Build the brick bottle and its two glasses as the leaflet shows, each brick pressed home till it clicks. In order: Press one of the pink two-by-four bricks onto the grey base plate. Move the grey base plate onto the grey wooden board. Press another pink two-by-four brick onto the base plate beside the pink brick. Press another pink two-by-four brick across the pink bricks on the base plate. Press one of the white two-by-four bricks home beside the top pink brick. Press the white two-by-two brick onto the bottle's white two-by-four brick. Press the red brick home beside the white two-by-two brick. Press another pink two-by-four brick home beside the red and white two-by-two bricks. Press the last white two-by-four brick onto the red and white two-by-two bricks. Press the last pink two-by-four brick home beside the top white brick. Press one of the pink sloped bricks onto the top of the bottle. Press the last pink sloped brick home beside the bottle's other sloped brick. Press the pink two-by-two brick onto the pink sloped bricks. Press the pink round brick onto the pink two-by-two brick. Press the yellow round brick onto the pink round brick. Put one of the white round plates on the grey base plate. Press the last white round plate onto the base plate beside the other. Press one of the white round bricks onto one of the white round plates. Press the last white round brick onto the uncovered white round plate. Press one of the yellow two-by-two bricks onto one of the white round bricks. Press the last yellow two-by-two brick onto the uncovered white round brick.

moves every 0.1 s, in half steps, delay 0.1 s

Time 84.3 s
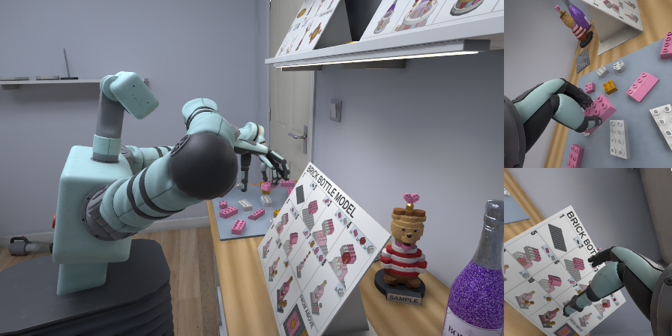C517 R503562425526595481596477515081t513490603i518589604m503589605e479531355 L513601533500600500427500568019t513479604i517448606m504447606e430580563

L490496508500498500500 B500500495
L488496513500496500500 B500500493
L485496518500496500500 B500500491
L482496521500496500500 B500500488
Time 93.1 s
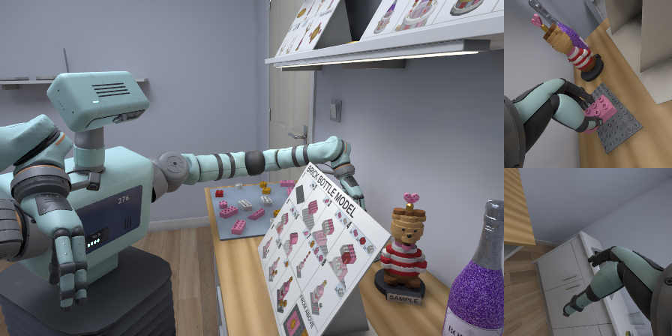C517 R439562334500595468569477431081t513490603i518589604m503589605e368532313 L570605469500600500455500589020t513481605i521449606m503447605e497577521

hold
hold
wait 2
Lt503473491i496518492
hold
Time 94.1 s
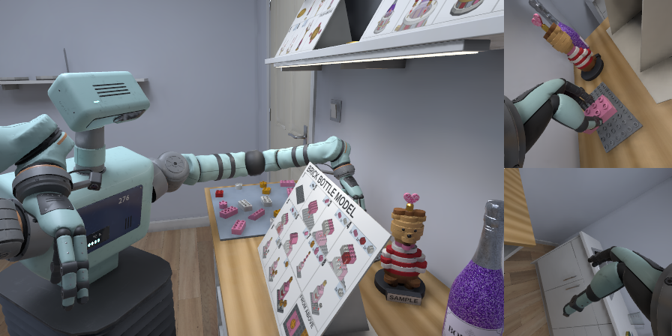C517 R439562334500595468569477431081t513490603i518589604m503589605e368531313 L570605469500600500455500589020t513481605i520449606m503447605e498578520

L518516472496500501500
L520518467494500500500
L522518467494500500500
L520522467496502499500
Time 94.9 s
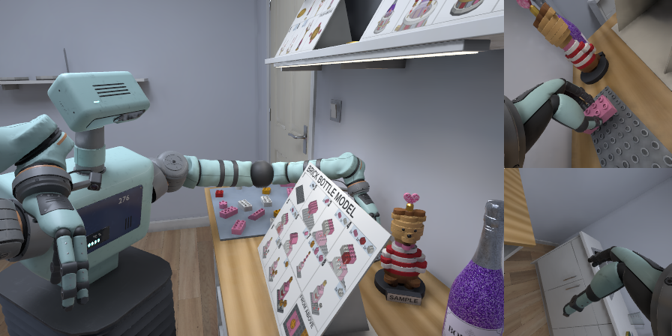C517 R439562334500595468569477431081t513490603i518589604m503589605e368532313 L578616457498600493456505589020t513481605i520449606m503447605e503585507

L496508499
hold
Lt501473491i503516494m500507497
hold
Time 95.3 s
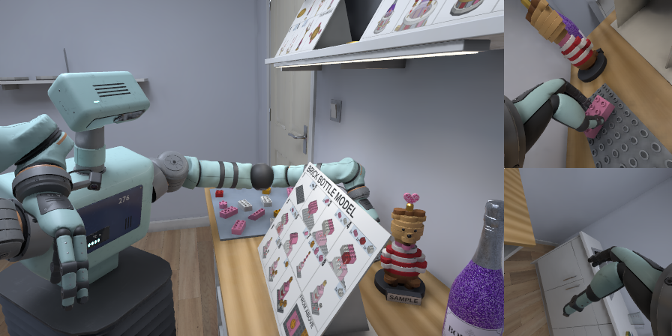C517 R439562334500595468569477431081t513490603i518589604m503589605e368531313 L578618457498600494455505589019t517481605i513449605m504449604e503585507

L498496501t498473491i503516494
hold
hold
Lt498473491i501518493
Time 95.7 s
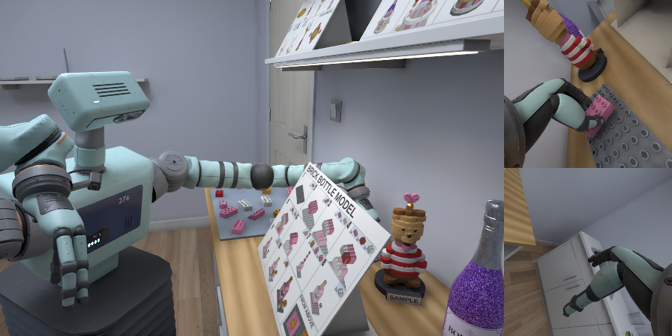C517 R439562334500595468569477431081t513490603i518589604m503589605e368532313 L578618457498600494456505589020t515481605i516448605m504448605e503585507

hold
Lt499478494i500515495m500507498
L496498499t501491498i499506498m500503499
L496500499t503500500i499499500m500501499
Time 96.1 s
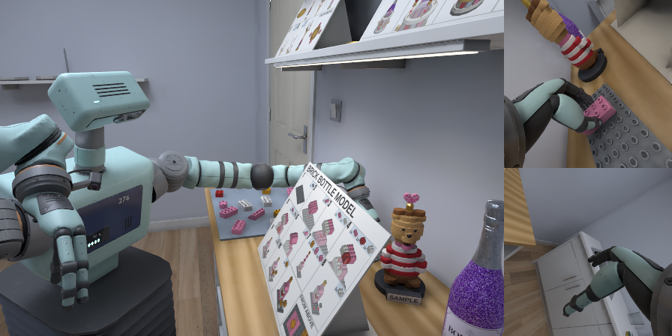C517 R439562334500595468569477431081t513490603i518589604m503589605e368531313 L578618457498600494456505589021t511481605i519449606m504446605e503586507

L496502499t503501500i499498500m500500499
L496502499t502501500i499498500m500499500
Lt501501500i499498500m500498500
Lt501503500i499497500m500497500
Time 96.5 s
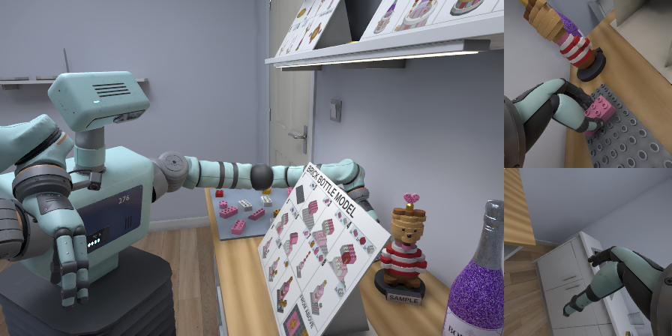C517 R439562334500595468569477431081t513490603i518589604m503589605e368532313 L578619457498600494456505589025t514484605i517446606m504445605e503586507

hold
Lt500500499i500496500m500498500
Lt499497499
Lt498495499m500499500
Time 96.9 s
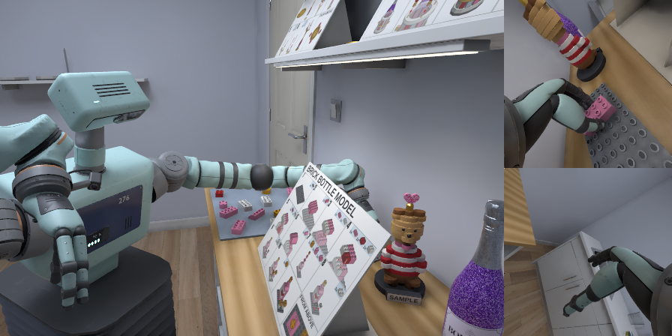C517 R439562334500595468569477431081t513490603i518589604m503589605e368532313 L578619457498600494456505589030t515485605i517442606m504443605e503586507

Lt498496500i501500499
hold
Lt499500500i501502499
Lt500495499i500505499m500502499
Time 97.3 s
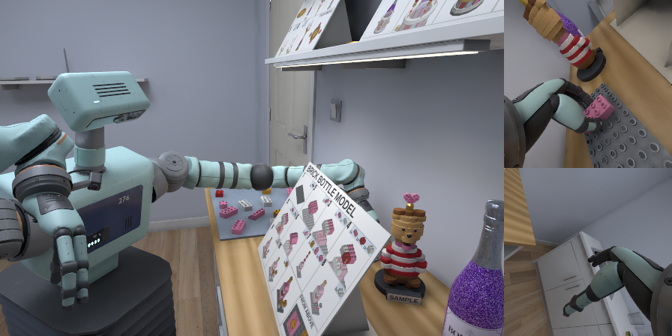C517 R439562334500595468569477431081t513490603i518589604m503589605e368532313 L578619457498600494456505589028t513482604i518441605m504441605e503586507

Lt501490498i500508499m500504499
Lt502485497i499510498m500505499
Lm500504499
Lt501488497i500508498
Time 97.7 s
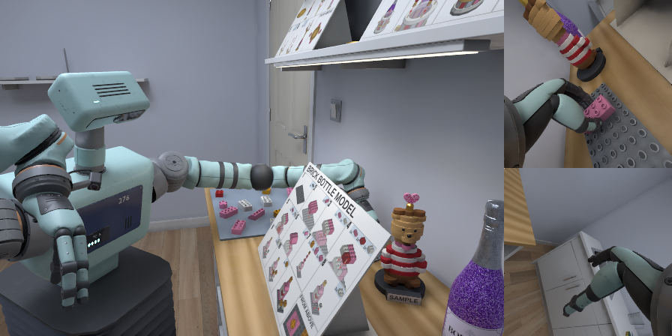C517 R439562334500595468569477431081t513490603i518589604m503589605e368532313 L578619457498600494456505589026t513481604i518443605m504443605e503586507

Lt501491498i500506498m500503499
L496496499500504500500t501494499i500504499m500502500
L496496499503506501500t501495500i500503500m500501500
L496496499504506501500t501496500
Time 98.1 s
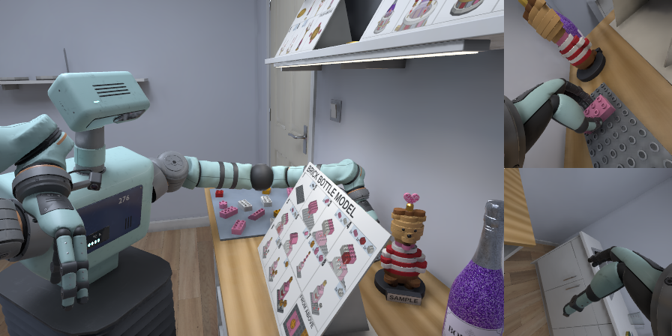C517 R439562334500595468569477431081t513490603i518589604m503589605e368532313 L578619457498600494457505590026t513482604i518443605m504442605e503586506

L496496501504506501500t500496500i500503500
L494496502t500497499
L496496499500502500500t500497499i500502499m500500499
Lt500498499
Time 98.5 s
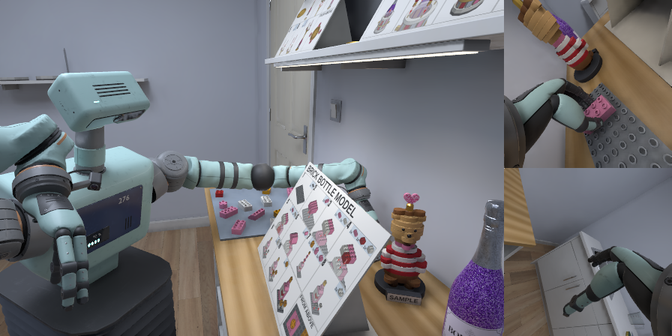C517 R439562334500595468569477431081t513490603i518589604m503589605e368532313 L577619457497600496460502592027t513482605i518443606m504442605e504585505

hold
Lt500495499i500503499m500501500
Lt501491499i499505499m500502500
Lt501486497i499508498m500504499
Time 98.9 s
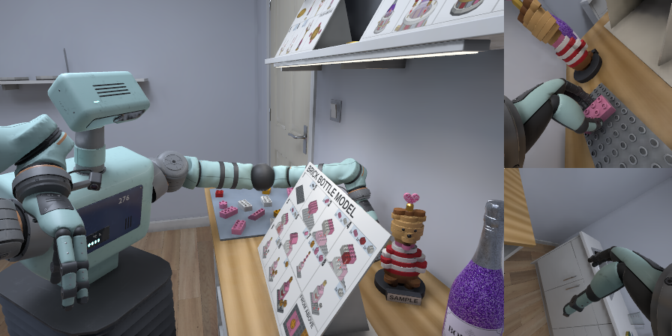C517 R439562334500595468569477431081t513490603i518589604m503589605e368532313 L577619457497600496461502592027t513482604i518443605m504442605e504585505

Lt501486497i499509498
Lt501489498i500508498m500504499
Lt501491498i500507498m500503499
L496496501t501493499i500506499m500502500
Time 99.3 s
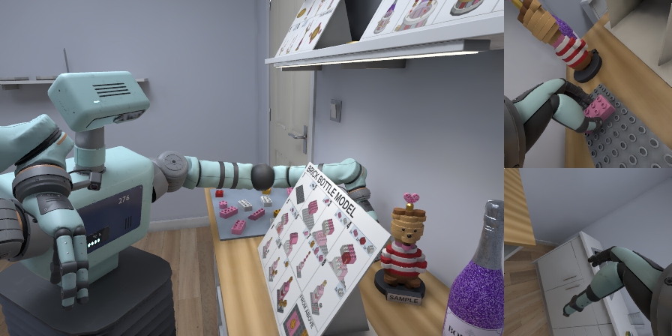C517 R439562334500595468569477431081t513490603i518589604m503589605e368532313 L577619457497600496461502592026t513481604i517443605m504442605e504585505

L496496501500498500500t501494499i500505499
L496496501498498501500t500495499i500504499
L496498501t500496499i500503499m500501499
L496502501t500497500i500503500m500501500
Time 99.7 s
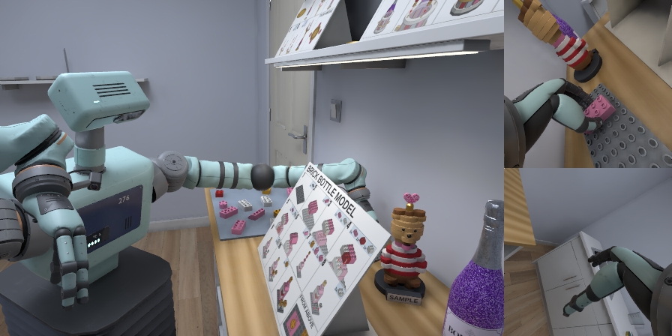C517 R439562334500595468569477431081t513490603i518589604m503589605e368532313 L577619457497600496460503592027t514482604i518443605m504442605e504585506

L497502499i500502500
L497504499t501493499i500504499
L497506499t501494499
L498504501t501495499i500503499
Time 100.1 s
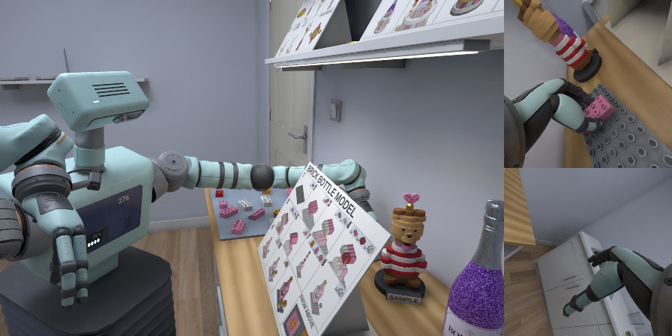C517 R439562334500595468569477431081t513490603i518589604m503589605e368531313 L577620457497600495460503592027t513482605i518443605m504442605e503586505

Lt500496500i500502500
hold
Lt500495499
Lt500496499
Lt500497499
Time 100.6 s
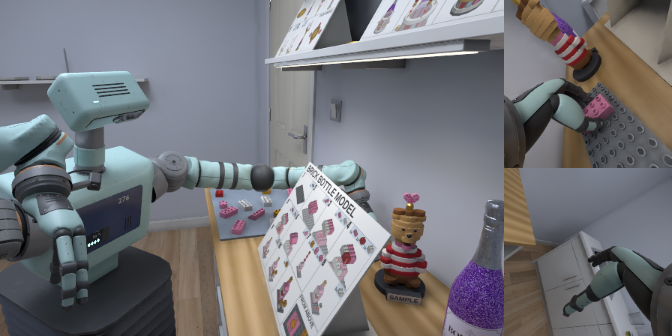C517 R439562334500595468569477431081t513490603i518589604m503589605e368532313 L577621457496600495460503592027t514482605i518443606m504442605e503586505

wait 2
Lt500495499
Lt500494499i500503499
Lt500497500i500502500
Lt500501500i500500501m500501500
Li500499500m500499500
Lt500502500i500498500m500498500
Lt500502500i500497499m500497500
Lt500503500i500497500m500496500
L496496499t500503500i500495500m500495500
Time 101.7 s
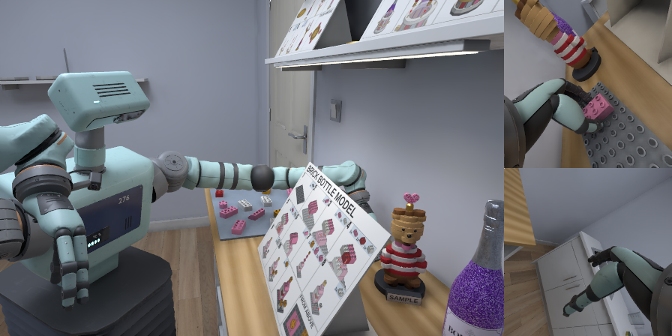C517 R439562334500595468569477431081t513490603i518589604m503589605e368532313 L577621457496600495460503592034t513485604i518439606m504439606e503586505

Lt500501500m500496500
hold
hold
L498492501t499499500
L497484499
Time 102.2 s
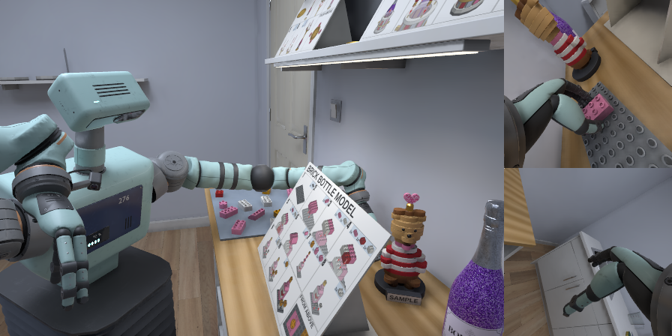C517 R439562334500595468569477431081t513490603i518589604m503589605e368532313 L577621457496600495460503592038t513487604i518436606m503435606e503586505

L497476499504498499500
L494474502507496495500
L492478503507496495500
L494484500505496496500
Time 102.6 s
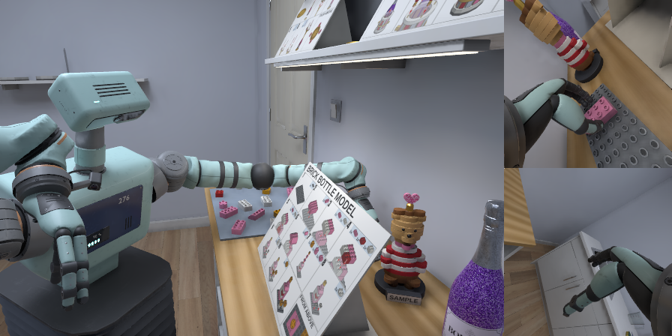C517 R439562334500595468569477431081t513490603i518589604m503589605e368531313 L577617457499600499458501591038t513486604i518436606m503435606e503584507

L496490499
hold
L498496501
hold
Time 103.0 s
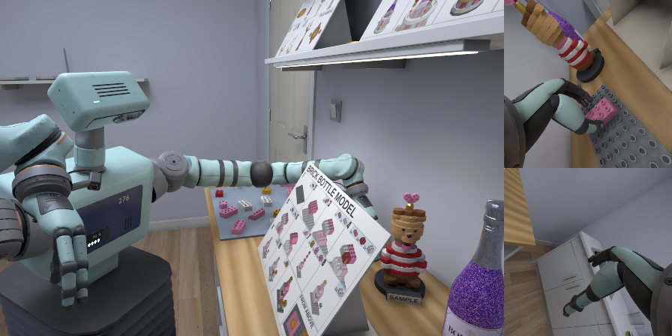C517 R439562334500595468569477431081t513490603i518589604m503589605e368532313 L577616457500600500457500590038t513486604i518436606m503435606e503584508

hold
Lt500495500i500506500m500506500
hold
Lt500495500i500507500m500506500
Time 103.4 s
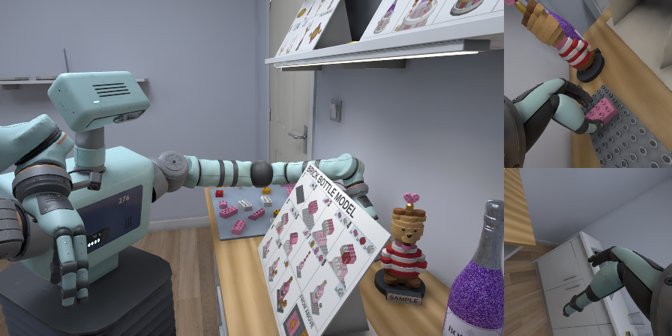C517 R439562334500595468569477431081t513490603i518589604m503589605e368531313 L577616457500600500457500590030t513483604i518440606m504440606e503584508

Lt500496500i500507500m500506500
Lt500496500i500507500m500506500
Lt500496500i500507499m500506499
Lt500496500i500507499m500506499
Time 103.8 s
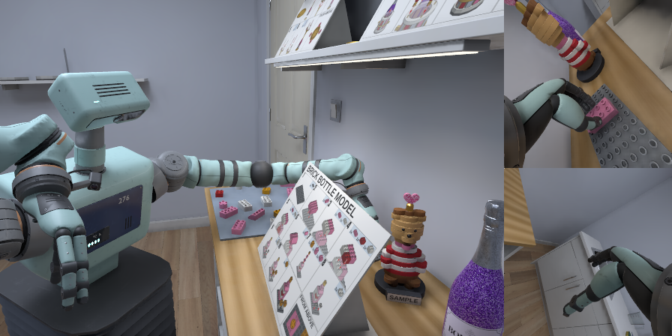C517 R439562334500595468569477431081t513490603i518589604m503589605e368532313 L577616457500600500457500590018t513478604i518448606m504447605e503584508

Lt500496500i500506500m500505500
Lt500496500m500504500
Lt500495500i500505500m500505500
Lt500495500i500505500m500505500
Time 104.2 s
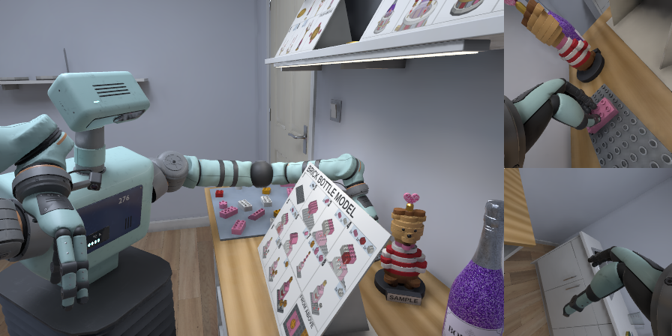C517 R439562334500595468569477431081t513490603i518589604m503589605e368532313 L577616457500600500457500590009t513474605i518453606m504452605e503584508

Lt500495500m500505500
Lt500495500m500504500
Lt500495500
Lt500495500
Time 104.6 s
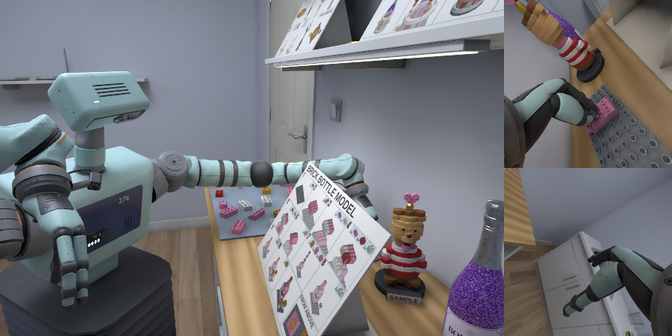C517 R439562334500595468569477431081t513490603i518589604m503589605e368532313 L577616457500600500457500590000t513468605i518457606m504458605e503584508

Lt500498500i500502500
Lt501493497i499506498m500503499
Lt502485493i498511495m500505497
Lt503477489i498516492m501507496
Lt503478489i499516492m501507496
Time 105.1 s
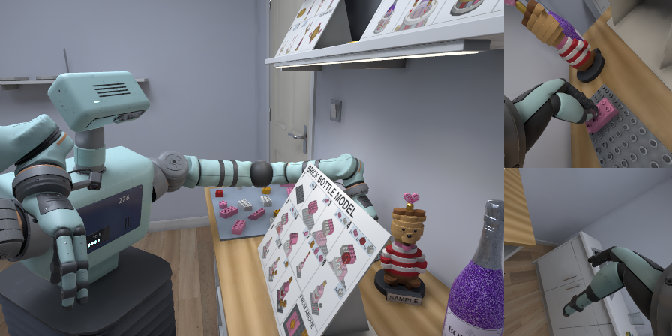C517 R439562334500595468569477431081t513490603i518589604m503589605e368532313 L577616457500600500457500590000t512464604i516458605m503460604e503584508

L496502501m500506497
L496504501
L498504501
L498504501
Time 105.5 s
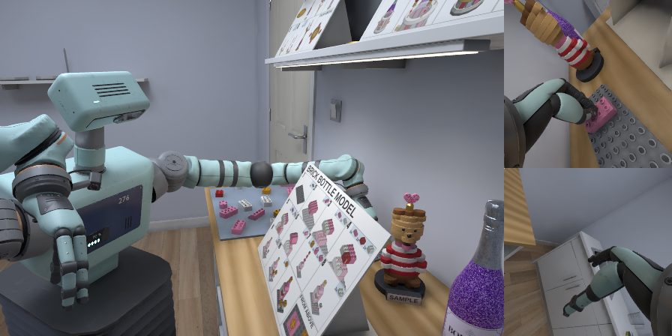C517 R439562334500595468569477431081t513490603i518589604m503589605e368531313 L577617457500600500457500590000t511462603i517459605m502461604e503584508

L498506501t504481491i498517491
L499508503t505482491i498516492
L499510503t504487495i499512495m502503499
L499512503t503493498i499508497m501501500
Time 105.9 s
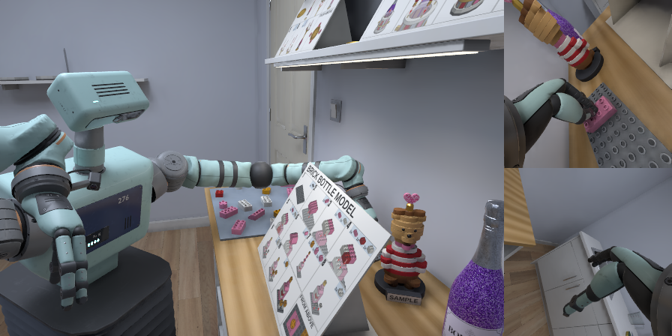C517 R439562334500595468569477431081t513490603i518589604m503589605e368531313 L577617457500600500457500590000t511462603i518461604m502462603e503585508

Lt502497499i499504498m501500500
hold
Lm500500501
hold
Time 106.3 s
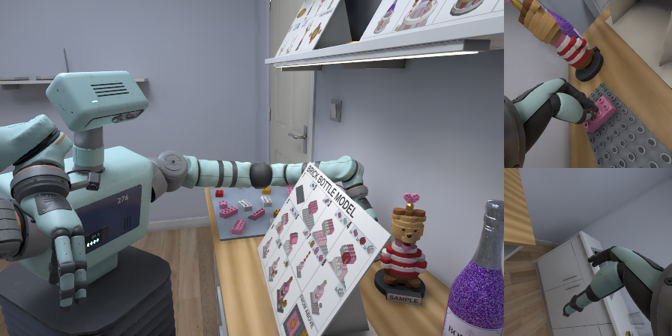C517 R439562334500595468569477431081t513490603i518589604m503589605e369532313 L577618457500600500457500590000t511463603i518461604m503461603e503585508

hold
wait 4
L501514502
L501516502
L499518503
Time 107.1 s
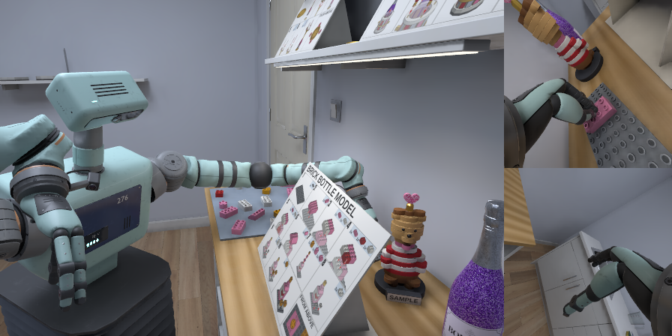C517 R439562334500595468569477431081t513490603i518589604m503589605e369532313 L577618457500600500457500590000t511464603i517461604m503462604e503585507

L499520503
L501522502
L501522502
hold
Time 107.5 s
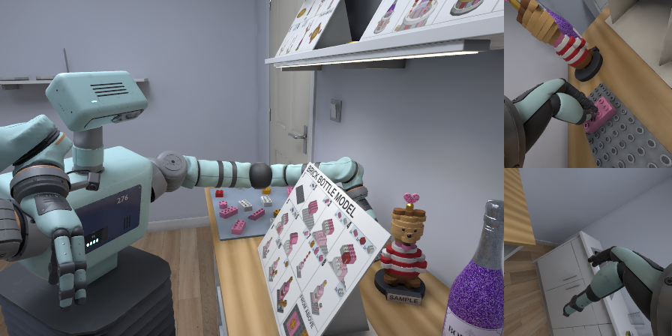C517 R439562334500595468569477431081t513490603i518589604m503589605e369532313 L577618457500600500457500590000t511464603i517461604m503462604e503585507

hold
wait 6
L501510504
L503500503
L503490503
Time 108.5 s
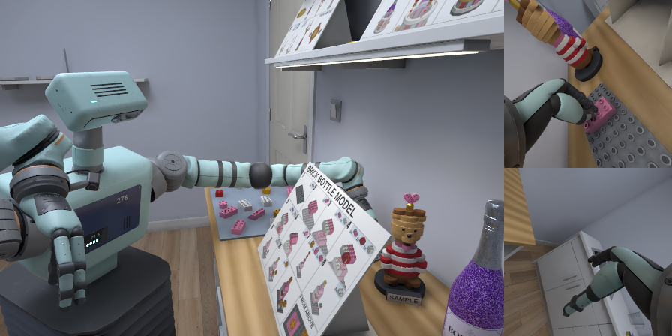C517 R439562334500595468569477431081t513490603i518589604m503589605e369532313 L577618457500600500457500590000t511464603i517461604m503462604e503585507

L499484503
L496484501i500504499m500500499
L494488502t502494498
Lt502493498i499506498m501501499
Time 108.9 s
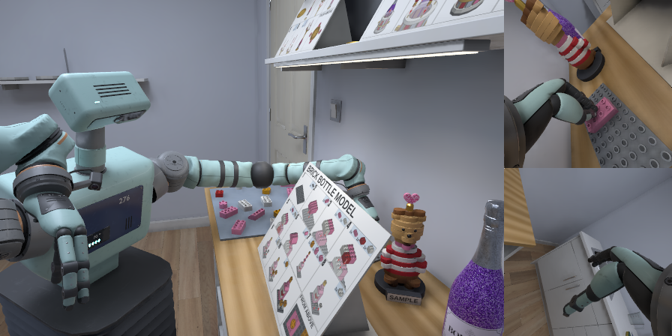C517 R439562334500595468569477431081t513490603i518589604m503589605e368531313 L577616458500600500457500590000t512464603i518459605m503460604e503584507

Lt502492497i499507497
Lt502492497m500502499
Lt502490496i499508496m500503498
L497498499t502490496i498508496
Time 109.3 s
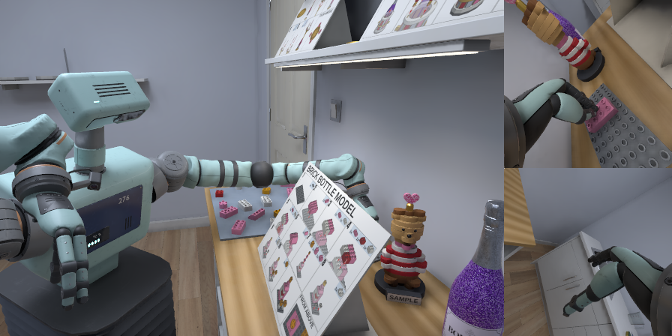C517 R439562334500595468569477431081t513490603i518589604m503589605e368531313 L577616458500600500457500590000t512462603i519459605m503460604e503584507

L497500499t503489495i498509496
Lt503488495m500504498
Lt503488495i499511495
Lt503487495i498512495
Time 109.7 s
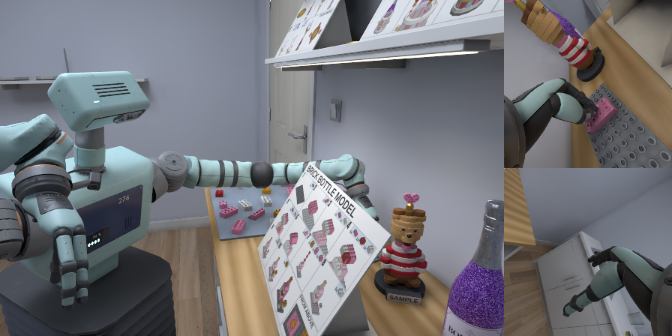C517 R439562334500595468569477431081t513490603i518589604m503589605e368531313 L577616458500600500457500590000t511461602i519460605m503460604e503584507

Lt503487494m501505498
Lt502492496i496505497m501502498
Lt501507501i498494501m500491501
Lt501525503i499477503m499476503
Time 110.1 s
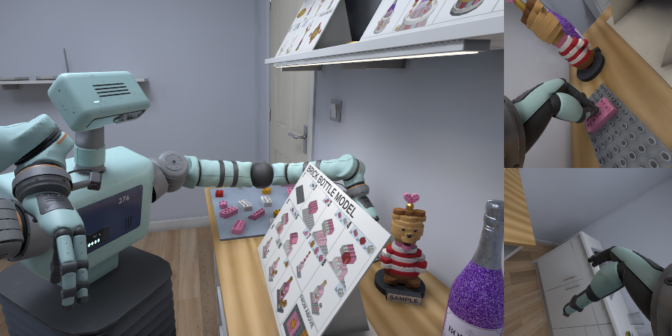C517 R439562334500595468569477431081t513490603i518589604m503589605e368531313 L577617458500600500457500590000t511459601i518461604m503458604e503584507

Lt502531503i501473502m499474502
Lt502526502i500476500m501482499
Li499487499m501491498
hold
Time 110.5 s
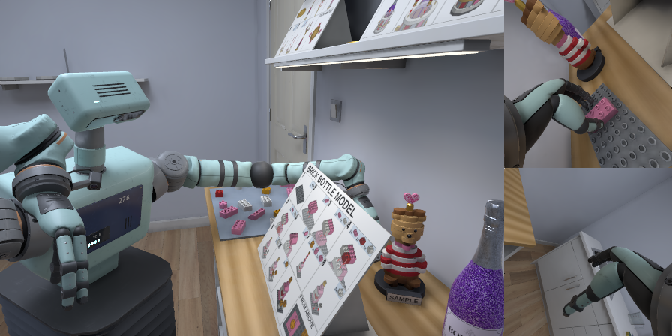C517 R439562334500595468569477431081t513490603i518589604m503589605e368531313 L577617458500600500457500590040t513487605i518436606m503434605e503584507

hold
Li500499500
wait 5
L498500501
L497506499
